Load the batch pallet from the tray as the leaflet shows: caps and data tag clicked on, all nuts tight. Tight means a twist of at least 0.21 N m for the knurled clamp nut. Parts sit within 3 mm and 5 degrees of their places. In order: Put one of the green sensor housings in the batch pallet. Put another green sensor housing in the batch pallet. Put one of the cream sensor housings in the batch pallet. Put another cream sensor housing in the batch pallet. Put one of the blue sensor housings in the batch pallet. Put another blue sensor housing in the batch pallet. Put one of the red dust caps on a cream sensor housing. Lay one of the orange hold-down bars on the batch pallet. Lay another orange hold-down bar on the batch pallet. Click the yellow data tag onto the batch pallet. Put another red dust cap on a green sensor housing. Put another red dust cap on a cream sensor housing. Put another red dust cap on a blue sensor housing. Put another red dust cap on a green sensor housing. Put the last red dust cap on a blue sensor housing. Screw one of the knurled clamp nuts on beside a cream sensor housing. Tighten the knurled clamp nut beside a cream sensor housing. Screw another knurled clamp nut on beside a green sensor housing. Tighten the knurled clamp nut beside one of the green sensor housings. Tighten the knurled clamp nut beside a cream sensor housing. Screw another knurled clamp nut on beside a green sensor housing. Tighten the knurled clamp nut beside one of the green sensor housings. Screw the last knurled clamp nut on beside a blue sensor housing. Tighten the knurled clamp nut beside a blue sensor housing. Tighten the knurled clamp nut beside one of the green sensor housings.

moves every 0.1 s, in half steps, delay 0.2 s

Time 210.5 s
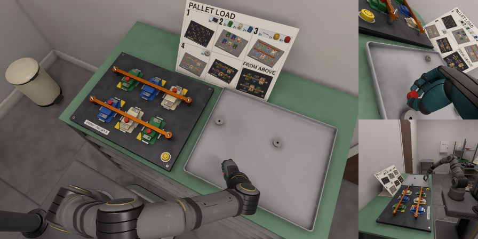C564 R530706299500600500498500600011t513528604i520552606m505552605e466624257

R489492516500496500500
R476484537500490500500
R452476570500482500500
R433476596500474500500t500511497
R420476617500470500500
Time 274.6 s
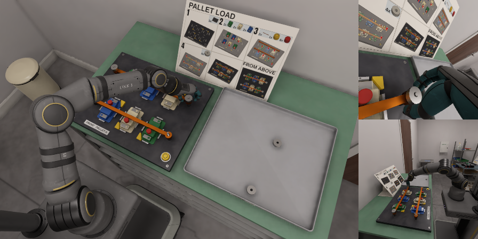C564 R498700371500600499599500516038t512514605i520565605m505565605e415626320

R500480500
R502460499
R511442495500492500500
R526444486500482500500
R556468472500462500500
R579500457500444500500t500499500i500501500m500501500
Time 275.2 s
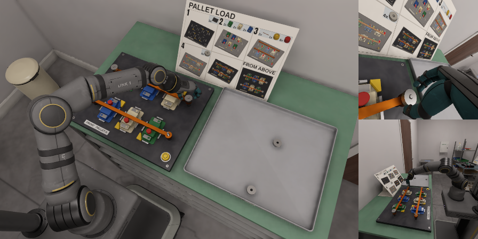C564 R498693371500600499598500518038t512514605i520565605m505565605e416622317

R597528448500432500500
R604540447501428502500
R606546447500428500500
R605548448503428501500e647528429
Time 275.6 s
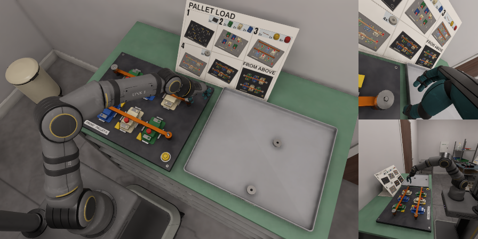C564 R512694364500600498587501549039t512513605i520565605m505565605e435617307

R595546452504436500500e628544436
R579540460504444500500e605550446
R556532472504460500500
R536524482503474501500
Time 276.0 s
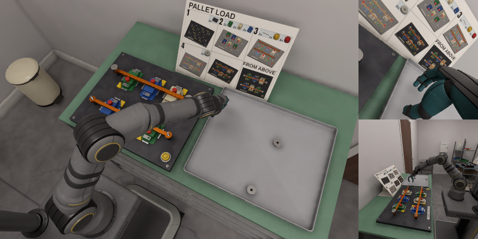C564 R529702356500600498561501579039t512513605i520565605m505565605e457623296

R518516491
hold
R500502500500498500500
hold
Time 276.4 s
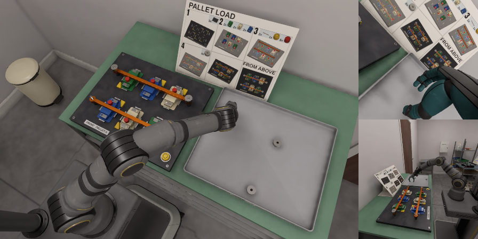C564 R535706353500600499548500588039t512513605i520565605m505565605e463627293

hold
R500500500
hold
B500498500
B500488500
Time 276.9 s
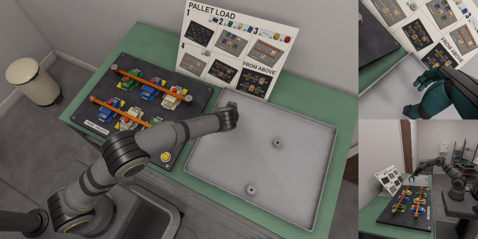C564 R535706353501600499548500588039t512513605i520565605m505565605e463627293

B500474500
B500459500
B500448500
B500439500
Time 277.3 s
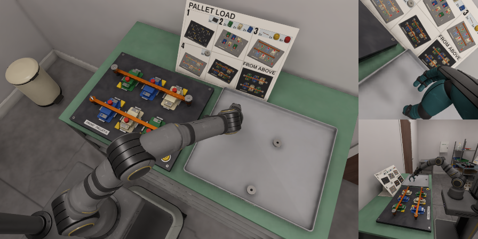C564 R543706349501600499548500588039t512513605i520565605m505565605e471627289

B500435500
B500436500
B500441500
B500448500
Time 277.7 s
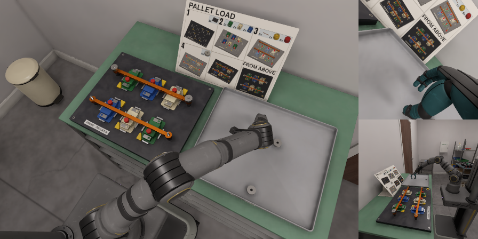C564 R565706337501600500548500588039t512513605i520565605m505565605e493627277

R498498501 B500459500
B500474500
B500489500
hold
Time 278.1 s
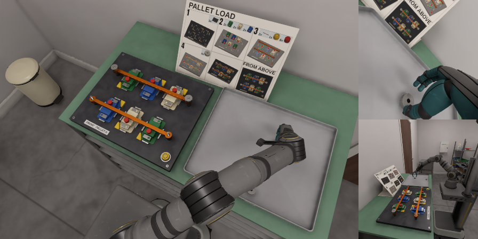C564 R581706328500600500548500588039t512513605i520565605m505565605e508627269

hold
hold
R500502500
R498516501
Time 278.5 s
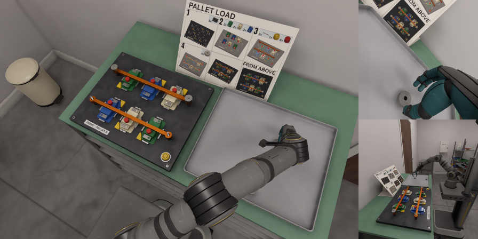C564 R581706328501600499548500588039t512513605i520565605m505565605e509627268

R497532502
R498540501
R498536501t500503500i500497500m500497500
R498526501t500509500i500492500m500492500
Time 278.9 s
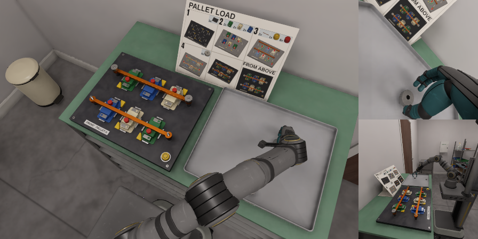C564 R580710329501600499548500588039t512513605i520565605m505565605e510629269

R498516501t500513500i500488500m500488500
R500510500t500512500i500488500m500488500
Rt501503500i500497500m500498500
Rt501507498i499498499m500499498
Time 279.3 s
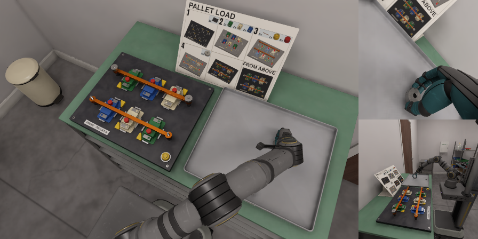C564 R580713329501600500548500588024t512520605i521557606m505557606e511630269

Rt502513496i498496498m500496497
Rt502514496i498495498
Rt502515496i499492498m500492498
Ri499491498
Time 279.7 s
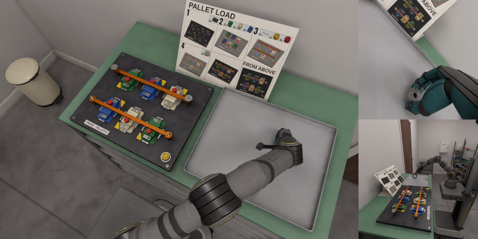C564 R580714329501600500548500588023t512522605i520558606m505558605e511630269

R500500500
R500496500
R500488500
R502476499
R502464499
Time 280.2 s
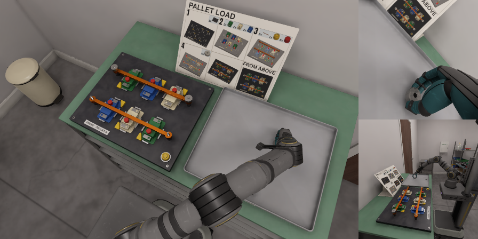C564 R580713329501600499548500588023t513522605i520557606m505557605e511630269

R502462499
R501466502
hold
hold
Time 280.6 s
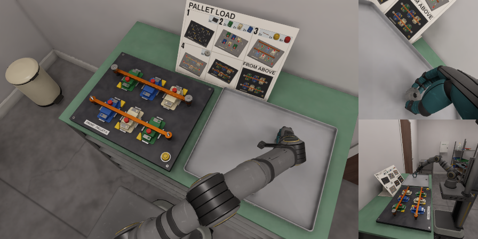C564 R580708329501600500548500588023t513522605i520557606m505557605e509628268

R500496500
hold
hold
R484486501500492500500
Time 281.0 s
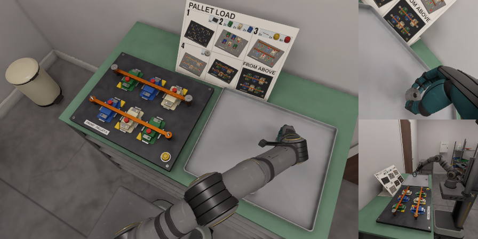C564 R580706329501600499548500588023t513522605i520557606m505557605e509627269

R463474502500482500500
R425464505500466500500
R393464506500452500500
R368466508500440500500
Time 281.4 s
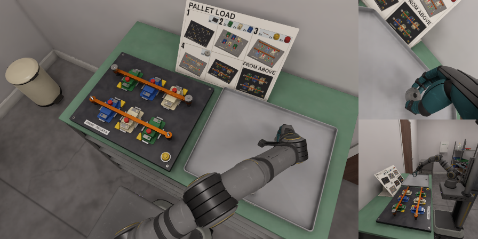C564 R577704329501600500542500591023t513522605i520557606m505557605e507624266

R357468510500436500500
R353470510499434503500
R350474509499436503500t500515496
R350474509499436503500
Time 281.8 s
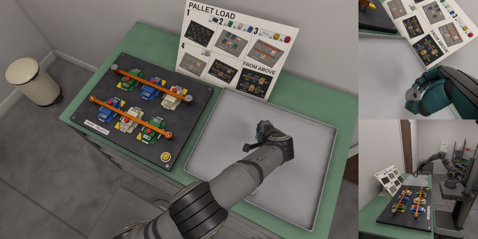C564 R555698331502600500510500600023t513522605i520557606m505557605e499615261

R350474509498436501500
R351476511498436501500
R351478511498436501500
R351480511499436503500
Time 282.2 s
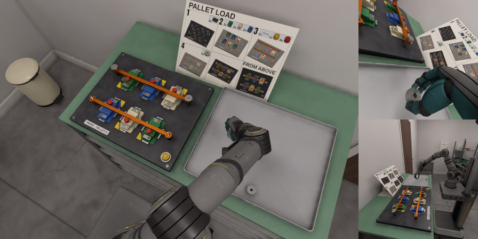C564 R529693333502600500472500596023t512522605i520557606m505557606e491609258

R353482510499434503500
R353486510499434503500
R356490508499434503500
R369500507500440500500
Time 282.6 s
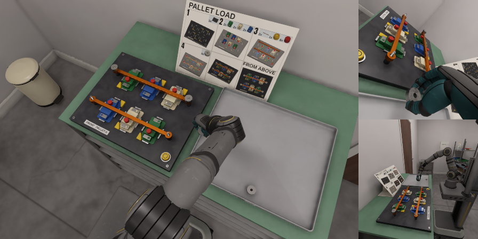C564 R503690335501600500438501578023t512522605i520557606m505557606e484607258

R393510506500450500500
R427518504500466500500
R459522502499480503500
R484516501
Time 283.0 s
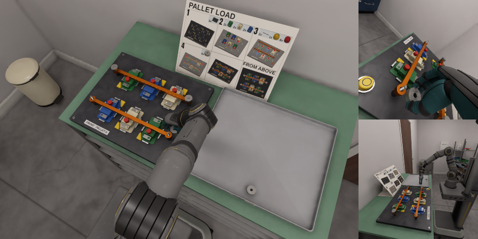C564 R481691336502600501415501553023t512522605i520557606m505557606e482607261

hold
hold
hold
hold
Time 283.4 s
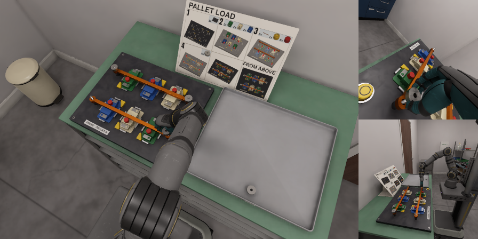C564 R477693337500600500412500548023t512522605i520557606m505557606e483607262

hold
hold
R503498501
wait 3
R503500501
R504502500
R506504501
R503504501
R503506501
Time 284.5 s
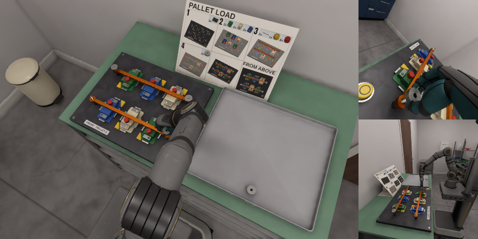C564 R478693337500600500412500548023t512522605i520557606m505557606e483608262

R500510500
R502512499
R500512500
hold
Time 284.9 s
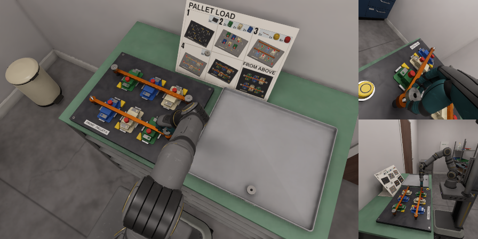C564 R478695337500600500412500548023t512522605i520557606m505557606e484608263

hold
hold
hold
hold
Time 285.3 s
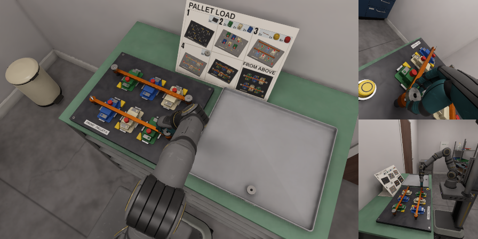C564 R478696337500600500412500548023t512522605i520557606m505557606e485608263

R501502502
R501506502
R501508502
R500510500t501511497i499494498m500495498
R500508500t500504499i500498499m500498499
R503506501t500499500i500501500m500501500
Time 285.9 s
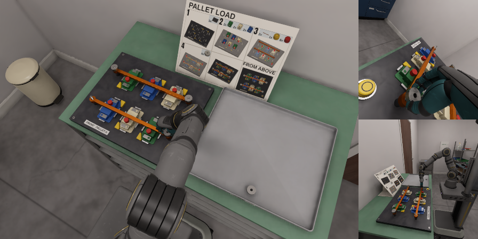C564 R478697337500600500412500548023t512521605i520557605m505557605e485609264

R510502496i500502500m500502500
R523500495t500499500i500503500m500503500
R539500506t500498500i500502500m500503500
R547502525t500495500i499504500m500504500
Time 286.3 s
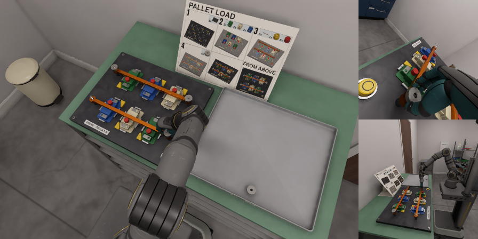C564 R479698337500600500412500548027t512520605i520559605m505559605e486609264

R511502543m500502500
R463500547m500502499
R443498515t501499500i499495500m500500499
R453498475i500498500
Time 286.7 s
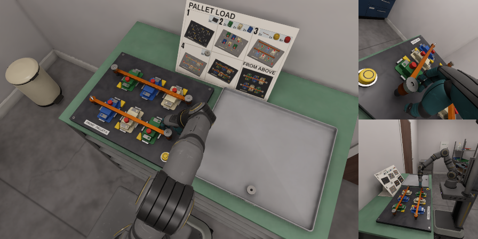C564 R483698341500600500412500548037t512515605i520566606m505564606e489612268

R464500447
R467500440
R500500441t507504500
R543498449t508510500
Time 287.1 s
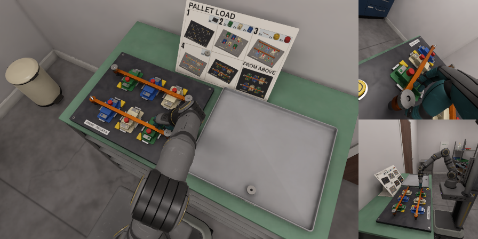C564 R475698338501600501412500548043t506508604i520564606m505564605e484608264

R562500487t503505500
R548500527t500501500
R540502553
R542502559m498492500
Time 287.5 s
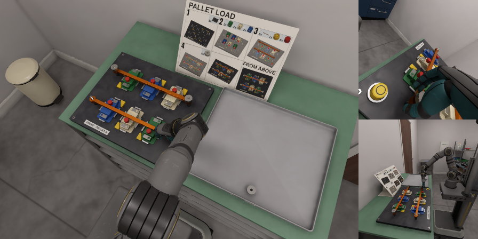C564 R479698331500600501412500547038t514516605i520564606m506569605e485608262

R507502560m499491500
R459500552i498490500m500495500
R441500516i499492499m500500499
R454500472i500498500m500502500
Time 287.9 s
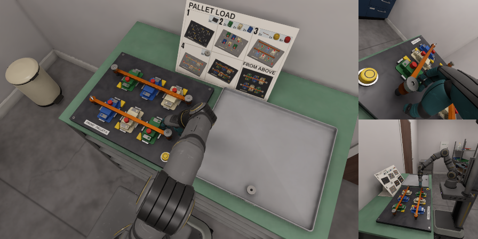C564 R483698341500600500412500548036t513515605i520566606m505562606e489612268

R466500446i500501500
R467500440
R500498441t507504500
R543498449t507509500
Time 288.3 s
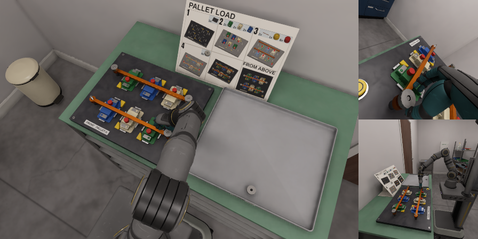C564 R475698338501600501412500548042t507509604i520563605m505564605e484608264

R561500485t502504500
R548500527t500501500
R539500554
R539500563t499499500m498492499
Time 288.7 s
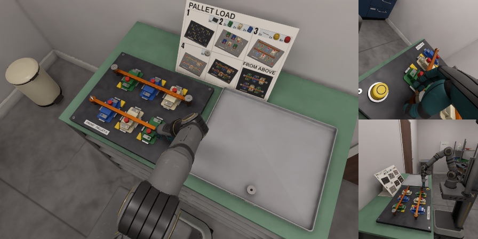C564 R479698331500600501412500547038t514516605i520564605m506569606e485608262

R505502561m499490498
R459500552i498490499
R439500515m500499500
R452498473i500498500m500502501
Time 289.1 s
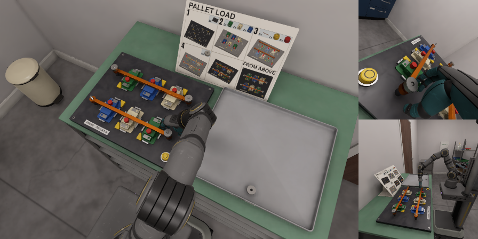C564 R483698341500600500412500548037t513515605i520566606m505562605e489612268

R465500449i500501500
R468500442t503501500m500501500
R499500442t508505500
R543500449t508510500
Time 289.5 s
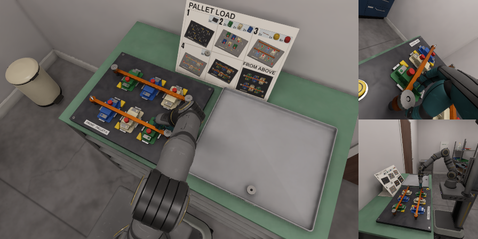C564 R475698338501600501412500548042t506508604i520563605m505563606e484608264

R561500485t503506500
R549498526t500501500
R540498553
R541500562t499499500m498493499
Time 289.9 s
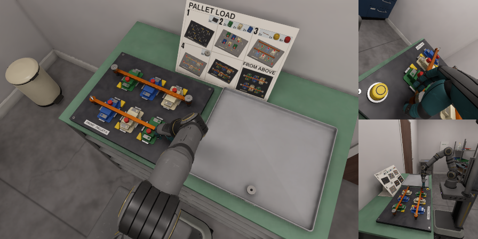C564 R479698331500600501412500548037t514516604i520564605m506568606e485608262

R507502560m499491498
R460504556i498490500m500496499
R444502538m500499500
R461500520i500498500m500501500
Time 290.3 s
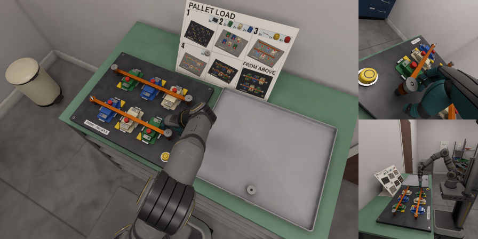C564 R483698341500600500412500548036t513515604i520566605m505563605e489612268

Ri500501500
Rm500501500
hold
R502500496
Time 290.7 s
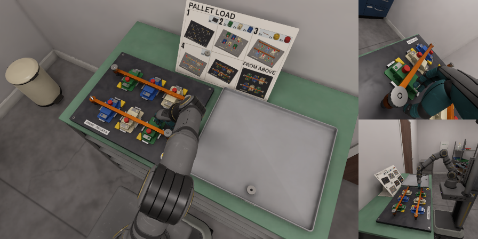C564 R476699345500600500412500548035t513515604i520563605m505563605e488612269

R498500475
R492500453
R477500441
R469500439
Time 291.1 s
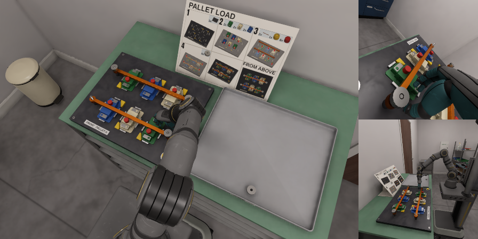C564 R476699342501600501412500548036t510515604i520564605m505563605e487611267

R499500439t508504500
R542500447t509509500
R561500485t503505500
R548500527t500501500
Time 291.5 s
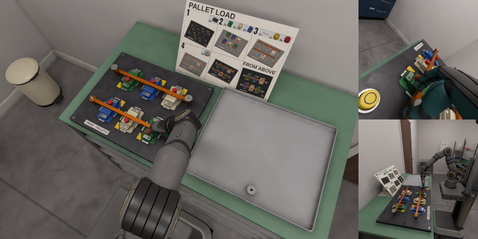C564 R476699332501600501412500548037t513514604i520564605m505563605e483607261

R539500554t498500500
R539500563m498492499
R505500561m498490499
R459500552i498490499
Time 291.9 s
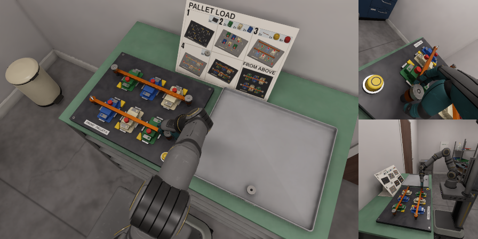C564 R482699337500600500412500547041t513516604i522572606m506566605e488610265

R440500514m500500501
R452500473i500498500m501502500
R464500447i500501500
R465500441i500501501m500501500
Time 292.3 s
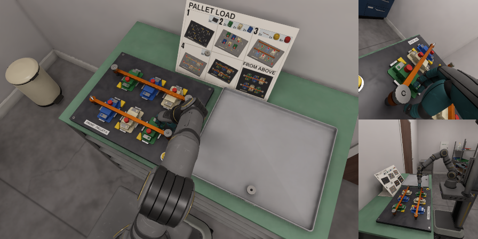C564 R476699342501600500412500548035t509515604i520562605m505563605e487611267

R499500439t509504500
R542500447t509510500
R561500485500500500500t503505500
R548500527t500501501
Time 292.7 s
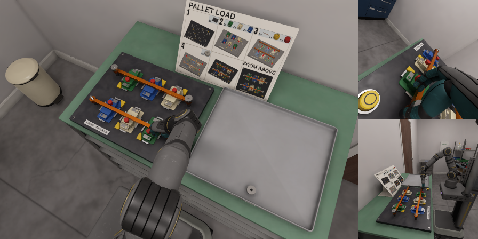C564 R476699332501600501412500548037t513514604i520563606m505564605e483607261

R537500555t499499500
R539500563m498493499
R505502561t499500500m499491498
R459502552i498491499m500496499
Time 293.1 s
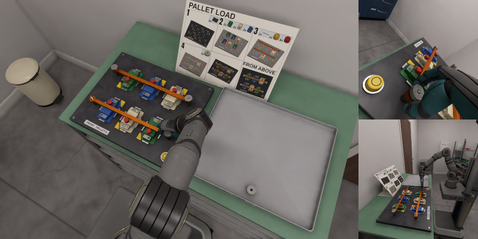C564 R482699337500600501412500547041t514515604i522571606m505566606e488610265

R441500516m501500500
R455498474i500499500m500501501
R467498448i500501500m500501500
R467498440
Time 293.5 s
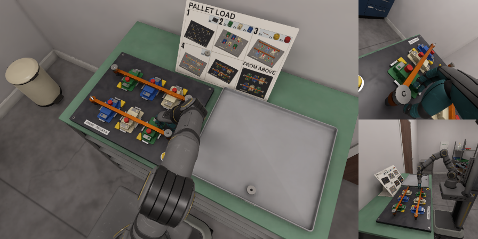C564 R476699342501600501412501548035t510515604i520563605m506563605e487611267

R498500440t508504500
R542500450t508510500
R562500487t503505500
R549500526t500501500
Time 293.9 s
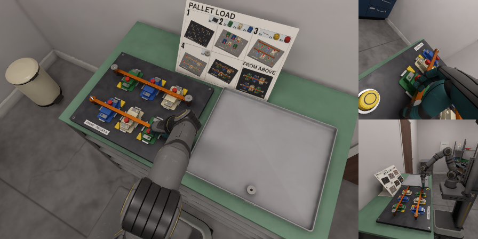C564 R475699332501600501412500548037t513514604i520564605m505563605e483607261

R537500552
R540502560t499499500m498493499
R504502559m498491499
R459502552i498491500
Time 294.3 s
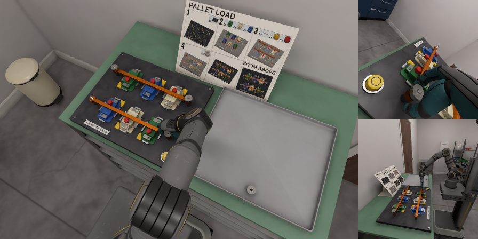C564 R482699337500600501412500547041t513515605i522571606m506566605e489610265

R440500514i499493500m500499500
R455498474i500498500m501501500
R466498446i500501500
R467498440i500501500m500501500
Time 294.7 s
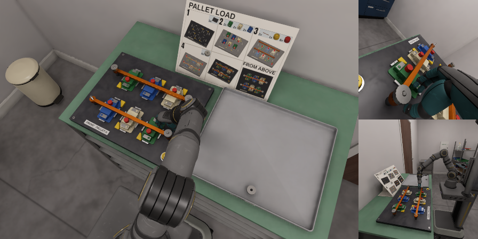C564 R476699342501600501412501548035t510514604i520562605m505562605e488611267

R499500439t507505500m500501500
R545500448t507510500
R564500486t502505500
R549498526t500501500
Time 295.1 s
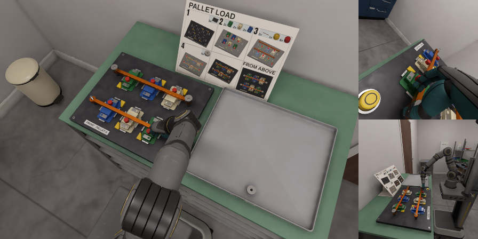C564 R476699331501600501412500548036t513514604i520563605m506563605e483607261

R539498554
R541500562t499499500m498493499
R507500560m498490499
R461502555i498490499m499493499
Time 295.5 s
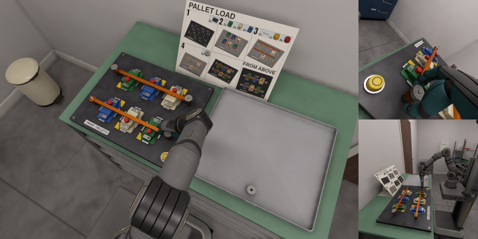C564 R482699337500600500412500547042t513516604i522572606m506568606e489610265

R445500540i499491499m500499500
R462500522i500498500m500501500
Ri500501500m500502500
hold
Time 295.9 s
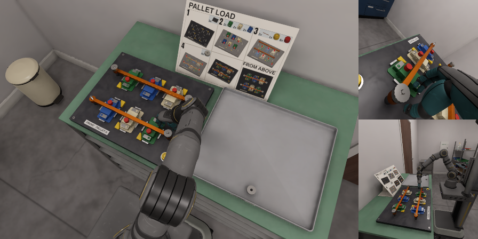C564 R477699344501600500412500548034t513515604i520562605m505562605e489612269

Ri500501500
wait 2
R510480496500502500500
R522460491500506500500
R558448473500516500500
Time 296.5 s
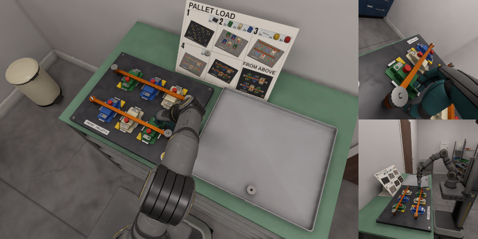C564 R476699344501600501412500548036t513515604i520564605m505564605e489612269

R594454450500526500500t500498500i500502500m500502500
R623472429500532500500
R633488419500536500500
R634504413498536501500
